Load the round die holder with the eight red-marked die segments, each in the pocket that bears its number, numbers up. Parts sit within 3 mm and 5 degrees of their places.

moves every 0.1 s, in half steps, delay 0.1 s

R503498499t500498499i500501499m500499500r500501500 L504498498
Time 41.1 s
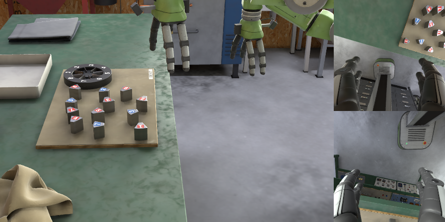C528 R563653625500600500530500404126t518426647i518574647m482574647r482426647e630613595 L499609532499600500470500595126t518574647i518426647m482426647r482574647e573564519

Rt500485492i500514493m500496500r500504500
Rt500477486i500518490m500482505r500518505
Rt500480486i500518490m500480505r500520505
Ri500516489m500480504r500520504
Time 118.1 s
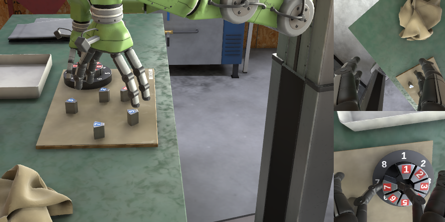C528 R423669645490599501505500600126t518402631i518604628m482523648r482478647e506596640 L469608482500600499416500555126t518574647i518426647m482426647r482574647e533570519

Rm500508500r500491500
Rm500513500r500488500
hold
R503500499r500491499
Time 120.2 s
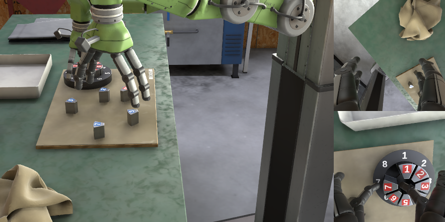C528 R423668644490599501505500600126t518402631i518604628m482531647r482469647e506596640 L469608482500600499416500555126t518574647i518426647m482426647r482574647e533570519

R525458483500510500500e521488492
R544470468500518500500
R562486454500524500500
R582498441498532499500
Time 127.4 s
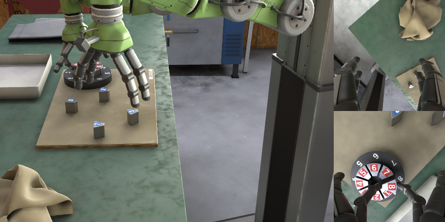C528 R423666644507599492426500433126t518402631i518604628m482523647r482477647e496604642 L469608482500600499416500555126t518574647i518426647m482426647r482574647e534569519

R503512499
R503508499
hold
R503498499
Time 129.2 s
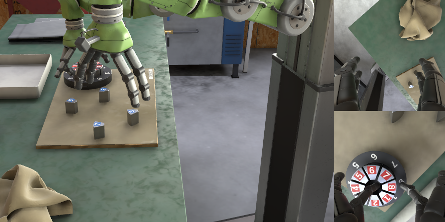C528 R423669644507599492426500433126t518402631i518604628m482531647r482468647e496604642 L469608482500600499416500555126t518574647i518426647m482426647r482574647e534569519

R503460502
R503444502
R504444500
R503462499
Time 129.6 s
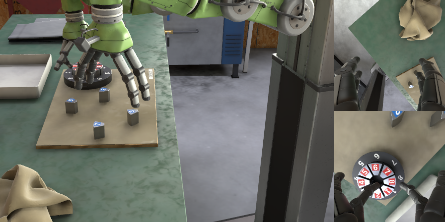C528 R423661644506599492426500433126t518402631i518604628m482531647r482468647e497603642 L469608482500600499416500555126t518574647i518426647m482426647r482574647e534569519

R503484499
hold
hold
R503488499t500511508i500477514m500531500r500470500
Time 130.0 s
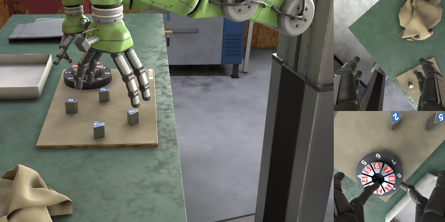C528 R423657644507599492426500433126t518402631i518604628m482531647r482468647e496602642 L469608482500600499416500555126t518574647i518426647m482426647r482574647e534569519

R507472497t500530516i500465518m500536500r500464500
R522458488t500522514i500474515m500536499r500464499
R538454477i500489506m500520498r500480498
R558466464r500491499
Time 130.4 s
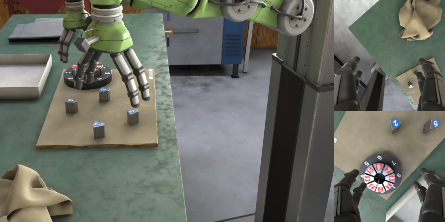C528 R427651642506599492426500433126t518426646i518574646m482572647r482429647e499601641 L469608482500600499416500555126t518574647i518426647m482426647r482574647e534569519

R576484451
R591498442
R598502439
R588502447
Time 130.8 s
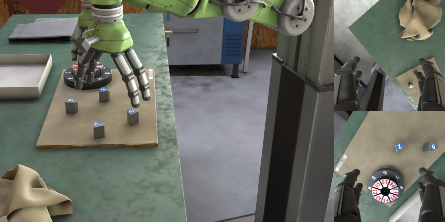C528 R444649631506600492426499433126t518426647i518574646m482574646r482426646e515605637 L469608482500600499416500555126t518574647i518426647m482426647r482574647e534569519

R573500456
R550500470
R533500481
hold
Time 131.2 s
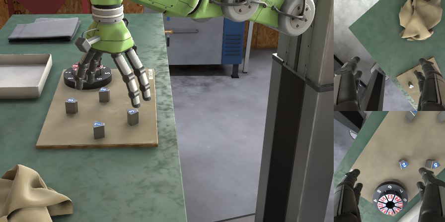C528 R455649624506600492426500433126t518426647i518574646m482574646r482426646e525607636 L469608482500600500416500555126t518574647i518426647m482426647r482574647e533569519

R507500497
hold
hold
hold
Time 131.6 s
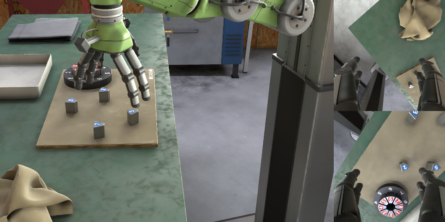C528 R455649623507599492426500433126t518426647i518574646m482574646r482426646e525607636 L469608482500600499416500555126t518574647i518426647m482426647r482574647e533569519

hold
hold
hold
hold
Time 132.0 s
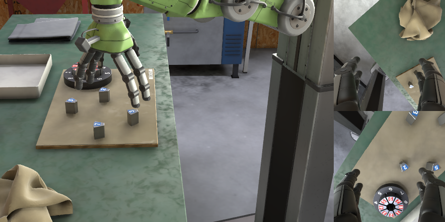C528 R456649623507599492426500433126t518426647i518574646m482574646r482426646e525607636 L469608482500600499416500555126t518574647i518426647m482426647r482574647e533569519

hold
hold
hold
hold
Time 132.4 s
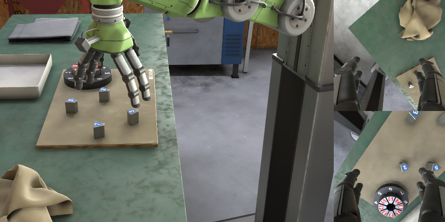C528 R455649623507599492426500433126t518426647i518574646m482574646r482426646e525607636 L469608482500600499416500555126t518574647i518426647m482426647r482574647e533569519

done
